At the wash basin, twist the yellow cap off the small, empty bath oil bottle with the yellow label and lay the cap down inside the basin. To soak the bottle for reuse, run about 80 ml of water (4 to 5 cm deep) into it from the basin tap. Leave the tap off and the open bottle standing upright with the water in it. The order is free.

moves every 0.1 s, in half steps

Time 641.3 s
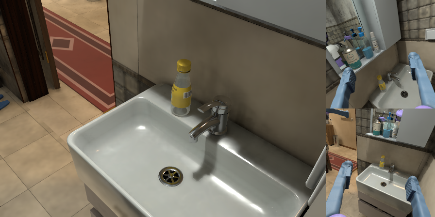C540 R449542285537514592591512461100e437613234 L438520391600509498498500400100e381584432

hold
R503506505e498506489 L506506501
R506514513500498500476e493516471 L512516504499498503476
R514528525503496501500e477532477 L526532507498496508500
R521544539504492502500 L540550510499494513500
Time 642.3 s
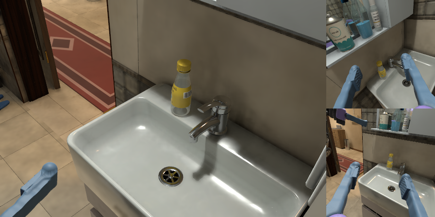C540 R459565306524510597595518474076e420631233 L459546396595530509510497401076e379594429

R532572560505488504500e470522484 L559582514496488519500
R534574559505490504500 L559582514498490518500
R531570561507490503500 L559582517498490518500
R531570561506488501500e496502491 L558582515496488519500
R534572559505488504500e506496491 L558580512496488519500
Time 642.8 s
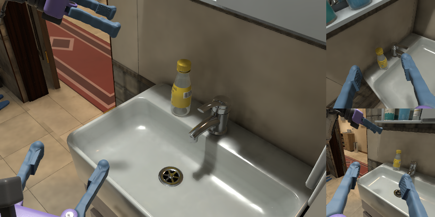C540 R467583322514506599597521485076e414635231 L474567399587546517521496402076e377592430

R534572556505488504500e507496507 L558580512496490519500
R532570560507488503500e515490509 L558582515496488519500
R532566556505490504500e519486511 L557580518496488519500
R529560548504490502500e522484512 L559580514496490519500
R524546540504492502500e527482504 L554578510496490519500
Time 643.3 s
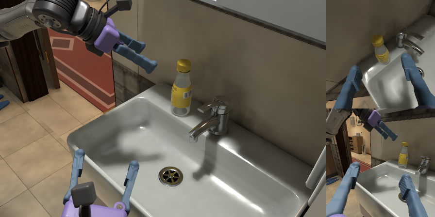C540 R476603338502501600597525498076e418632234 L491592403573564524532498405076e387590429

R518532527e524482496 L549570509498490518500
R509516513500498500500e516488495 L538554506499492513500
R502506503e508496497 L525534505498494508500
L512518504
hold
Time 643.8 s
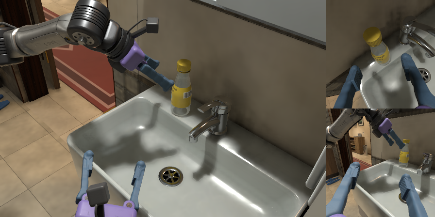C540 R478606341500500600597526499076e421629233 L499603405566571527538500407076e397597423

L500500500500500500500
hold
hold
L507506503
L514514507
L527528511
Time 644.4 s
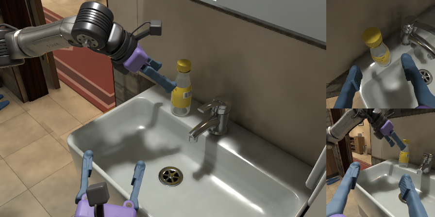C540 R478606341501500600597526499076e421629233 L501605406565571527538500407076e398598422

L539540515
L544548516
L544548519
L537542516
L530534514
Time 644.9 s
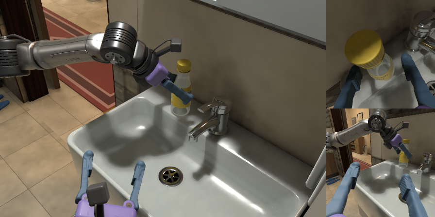C540 R478606341501500600597526499076e421629233 L512618411565571527538500407076e402602418

L523524509
L515514505
L508508502
hold
hold
L498500501500500500460
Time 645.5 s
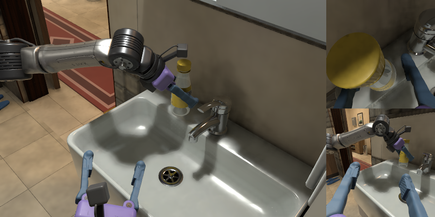C540 R478606341501500600597526499076e421629233 L515621412566571527538500407076e404603416

L498500501500500500460
L500500500500500500460
L500500500500500500460
L500498500500500500490
L500498500500500500490
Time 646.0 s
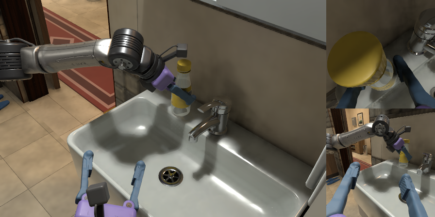C540 R478606341501500600597526499076e421629233 L515621412565571527538500407048e404603416

L500500500500500500490
hold
L500500500
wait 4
L499494498
L497488495
L488478489
L479472478
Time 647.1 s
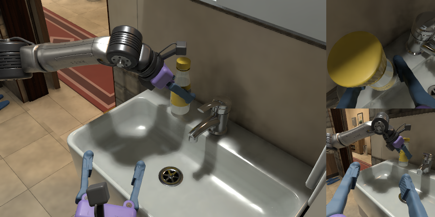C540 R478606341501500600597526499076e421629233 L514618410566571527538500407048e404603417

L464468464
L454468449499502503500
R501500504 L450468435499508506500
R500500512 L449468426498514511500
R500498529e512488511 L448472417497520517500
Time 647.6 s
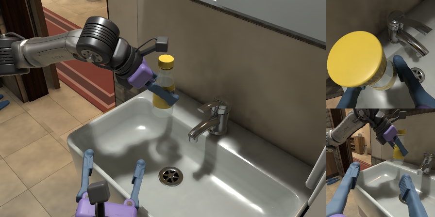C540 R478606342500500600597526499076e422629234 L502609395564573523532501405048e402601418

R500498543e522480515 L448474410497526517500
R501500557e528472520 L449474407495528518500
R501502564e530466524 L449474407496528519500
R501500559e528468527 L452476412498526518500e540488484
R501500552e520472527 L457478423497522517500e533468495
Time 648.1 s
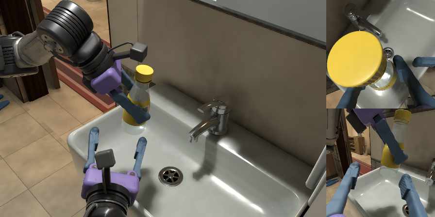C540 R478606357500500600597526500076e429621241 L488602371555583506508502400048e410599415

R500500543e516474525 L468484444496516512500e522460505
R501500535e508480523 L480490465498510508500e512466507
R501500523e503490519 L491496482499506506500e505482504
R500500514
R500500507
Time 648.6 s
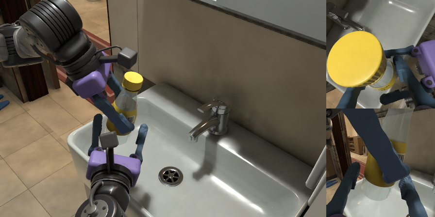C540 R478606365500500600597526500076e431617247 L483600362550587500500500400048e413592416

hold
hold
R500500500500500500460
R500500500500500500460
R500500500500500500460
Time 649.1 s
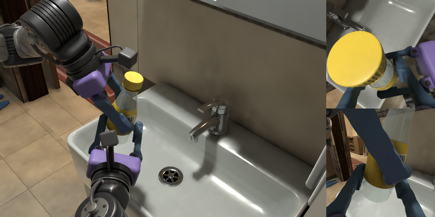C540 R478606366500500600597525500047e431617247 L483600362550587500500500400048e413592416

R500500500500500500460
R502500499500500500490
R502500499500500500490
R502500499500502500490
hold
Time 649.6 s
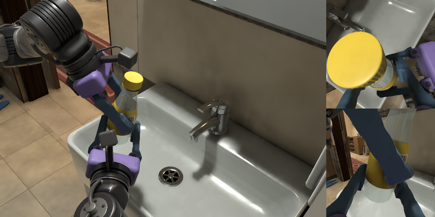C540 R478606366501500600597526499046e431617247 L483600362550587500499500400048e413592416

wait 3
L498500501500500500516
hold
R502500499
hold
hold
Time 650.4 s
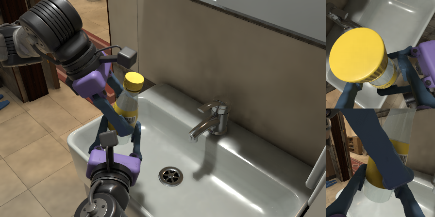C540 R478606366501500600597526499046e431617247 L483600362550587500499500400064e413592417

hold
R500500500501498497500 L500496500
R500502500500498493500 L500492500499500503500e506488501
R503504501498500487500 L500484500501500504500e508476505
R504504502499500479500e508492495 L497476499502500506500e510466505
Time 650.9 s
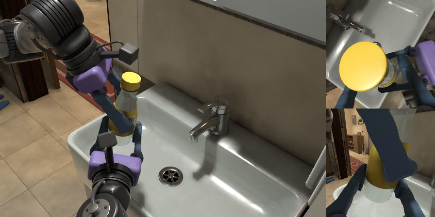C540 R479607366500501600598518499046e431617247 L483597362548588500499500400064e414590417

R506506501500500474500 L494472499500500507500e512462507
R507508500499500472500 L493472500498500508500e509462506
R506508501500500474500 L491472501500500507500e508462505
R507508500501500473500 L486474500500500507500e503462508
R506508498501500473500 L481476500500500507500e502462506
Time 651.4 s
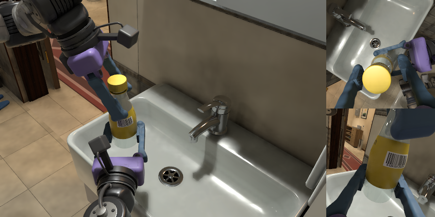C540 R480609366500500600600492500046e431616248 L480589362542591500499500400064e416579419

R506508501500500474500e503496501 L479478501501500509500e498464508
R507508500499500472500e506494498 L477480501499500510488e497464509
R509508499499500472500e501496502 L474480500498500508500e492466510
R504508499500500478500 L476484499499500506500e491470508
R503504501499500484500 L481490500501500504500e491476508
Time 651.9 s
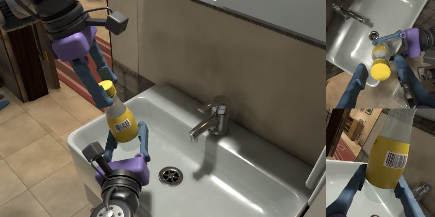C540 R482611366500500600595469500046e431616249 L473584362535594500499500400052e414570421

R504504499499502491500 L488494500
hold
R500500500502500499500
hold
hold
hold
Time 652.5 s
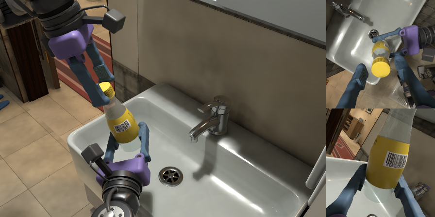C540 R482611366501500600594465499046e431616249 L472584362535594500500500400052e414568422

L500500500508522502500
L500500500517548501500
L500500500524568501500
L500500500529580500500
L500500500531584499500
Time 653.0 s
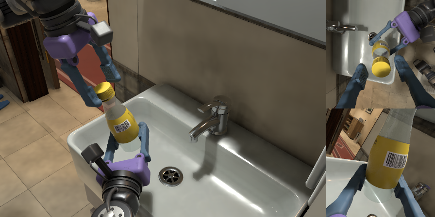C540 R482611366501500600594466499046e431616249 L472584362534594500461514409052e414568422

L500500500531586499500
L500500500531586499500
L500500500533586500500
L500500500533586500500
L500500500532586501500
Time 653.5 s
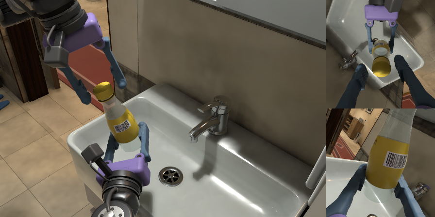C540 R482611366501500600594466499046e431616249 L472584362534594500408534482052e414567422

L500500500531586499500
L500500500531586499500
L500500500532586501500
L500500500532586501500e498490501
L499500498532586501500
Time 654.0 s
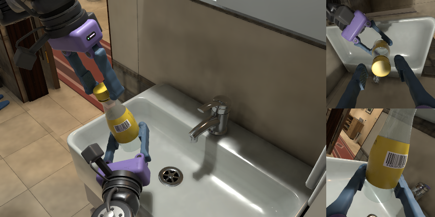C540 R482611366501500600594466499046e431616249 L472584362534594500428526564052e413566422

L500500500531586499500
L500500500531586499500
L500500500531584499500
L500500500531582499500
L500500500529576500460
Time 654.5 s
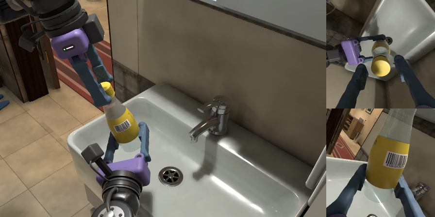C540 R482611366501500600594466499046e431616249 L472584362534594499499501600052e413565423

L500500500519550500460
L500500500509522499460
L500500500503508501467
hold
hold
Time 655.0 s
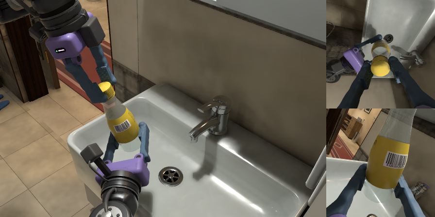C540 R482611366502500600594466498046e430616249 L472584362534594499523492597031e413565423

L498500501493478500500
L498500501483452499500
L501498502474426500500
L500498500467410500500
L500498500467406500500
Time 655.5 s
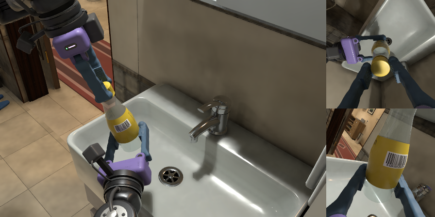C540 R482611366499501600594466501046e431615250 L472584362534594500475510596031e413566422

L500498500467408500500e502498499
L500500500467410500500
L500498500467410500500
L499498498467410500500
L499498498467410500500
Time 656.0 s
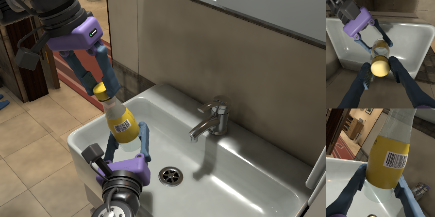C540 R482611366501500600594466499046e430616249 L472584362534594500416531545031e413566422

L500498500467410500500
L500498500467410500500
L500498500467410500500e500498500
L499498498467410500500
L500498500467408500500
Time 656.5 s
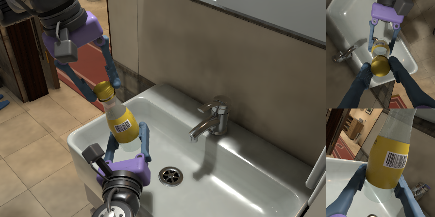C540 R482611366501500600594466499046e431616249 L472584362534594500420529448031e414567422

L500498500467410500500
L500498500467410500500
L500498500468410499500e498488501
L502498499468410499500e493482507
R498502501499500498500 L500498500466410499500
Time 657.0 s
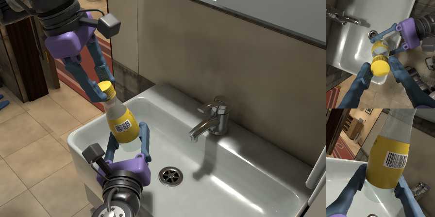C540 R482611366501500600594467499046e431616249 L472584362534594500490504401031e413566422

L500498500466410499500
L500498500468410499500
R500500500 L502496499468410499500
L500496500467410500500
L500498500467410500500
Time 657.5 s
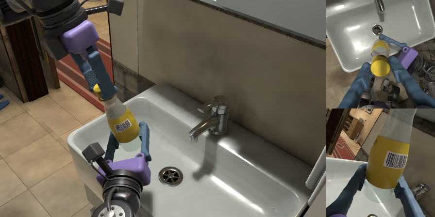C540 R482611366501501600594466500046e431616249 L472583362534594500562478425031e414567422

L500498500468410499500
L500498500468410499500e500498500
L500498500468414499500
L498494501477438498500
L497494499488464500500
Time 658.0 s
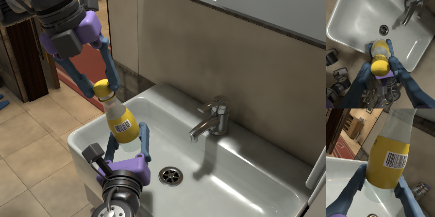C540 R482612366501501600594466500046e431615249 L472583362535594500594466506031e414567422

L497492499494484502500
L497492499
hold
hold
hold
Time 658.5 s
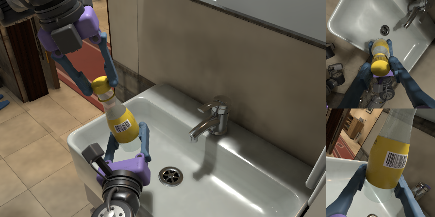C540 R482611366501501600594466499046e431615249 L471581362534594500593466514031e414566422

L498494501e498490501
L494488502e494480506
R499500498 L491480508e485480510
R500500493 L490476518e482484512
R500500478 L494482535501504502500
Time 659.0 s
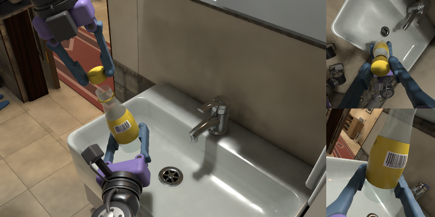C540 R482611365501501600594466499046e431616249 L470577365534594500593466513031e412562423

R500500467 L500494548504512502500
R498500461500500507500 L508520552510526505500
R498500461500500514500 L517546548514542507500
R499498469500500522500 L527568545518556510500
R500498481501498528500 L531582544522564512500
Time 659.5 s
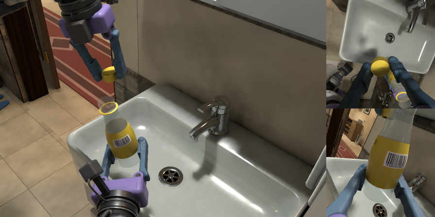C540 R482611356501501600598478499046e431619239 L474588378527596500593474474031e404565427

R499498491502498532500 L534588540522568512500
R499496496501500535500 L534590540519570511500
R498496497500500536500 L534588540518572512500
R499496496500500536500 L532588539518572512500
R499498496500500536500 L529590534515564512500
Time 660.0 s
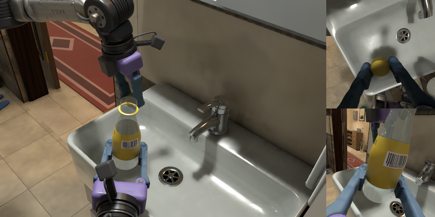C540 R482610354501501600599512499046e432618236 L483613390515599503558494419031e405572426

R499498496501500535500 L526590529511552510500
R498496497501500535500 L518590520508536505500
R498496497500500536500 L509592511504522502500
R499496496500500536500 L505590504503510501500
R499498496500500536500 L503586501
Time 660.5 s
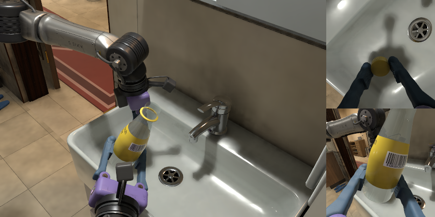C540 R482610353500501600589546499046e434617234 L486638394511599504536500407031e407579424

R499496496501500535500 L500576500
R499496496501500535500 L498562501
R497496495501500535500 L499542498
R498496494501500535500 L501524497
R499498496500500533500 L500510500
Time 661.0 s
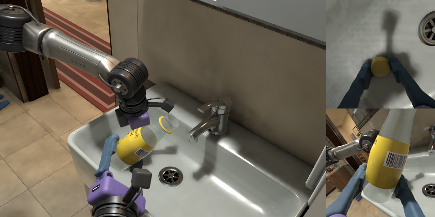C540 R481609352500500600569573500046e435616231 L486651393511599505537500407031e407584423

R499498498500500529500 L500502500
R499498498500500522500
R499498498499500513500 L500500500
R499500498499500506500
hold
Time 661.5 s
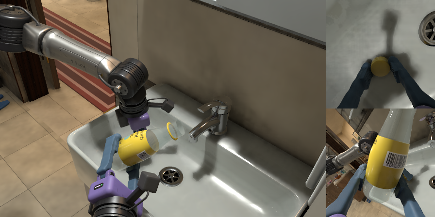C540 R481609351500501600557582499046e436615229 L486651394512599505537500407031e407584423

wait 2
L500502500
L500506500
L500510500
L500512500
L500512500
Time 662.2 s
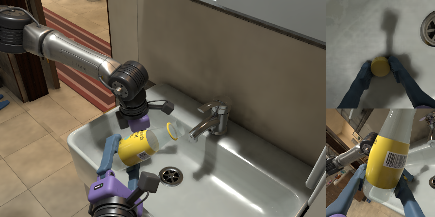C540 R481609351500501600557582499046e436615229 L486653394511599505537500407031e408585422

L500512500
L500512500
L500500500
hold
hold
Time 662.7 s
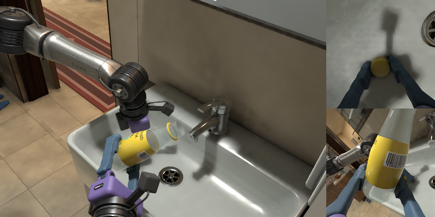C540 R481609351500501600557582499046e436615229 L486653393511599504537500407031e408585422

hold
hold
hold
L500500500500500500515
hold
hold
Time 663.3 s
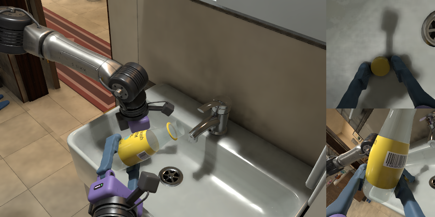C540 R481608351500501600557582499046e436615229 L486653393511599505537500407047e408585422

hold
hold
L500498500
L498490501
L497476499
L494458494500500500489
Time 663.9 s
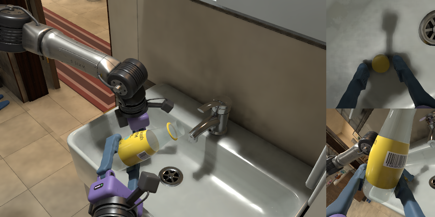C540 R481609351500501600557582499046e436615229 L486651394512599505537500407047e407584423

L491436489
L486418483
L480408480
L477402477
L479400475
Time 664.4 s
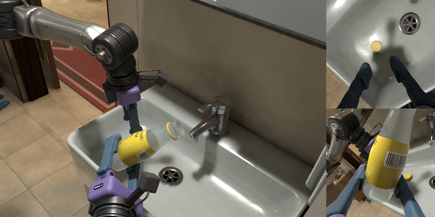C540 R481609351500501600557582499046e436615229 L481625388512599505537500407036e405577425

L487408477502498499500
L506422480502494496500
L533442481506488491500
L558462483512482485500
L576472484513478480500
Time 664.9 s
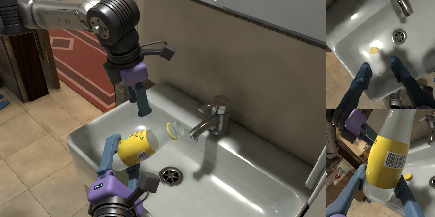C540 R481609351500501600557582499046e436615229 L489608383520597513547502412036e413573422

L584478486515476478500e559494459
L586482485515476478500e560492453
L587482486515476476500e558494450
L582482487515476476500e552490452
L576482488513478480500e550494448
